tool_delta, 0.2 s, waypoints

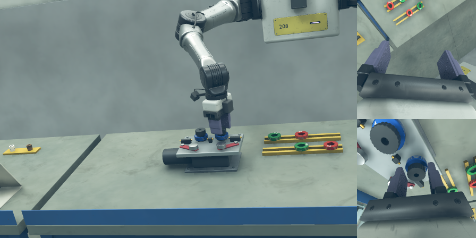R 41 594 1437, -1 100 -1, 60 1 80, 42. L 496 233 1540, -50 86 -9, -56 -25 79, 94. Camera 710, -6 35 93, 99 16 0

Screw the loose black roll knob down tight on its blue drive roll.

R506512450520493489540 L500500500
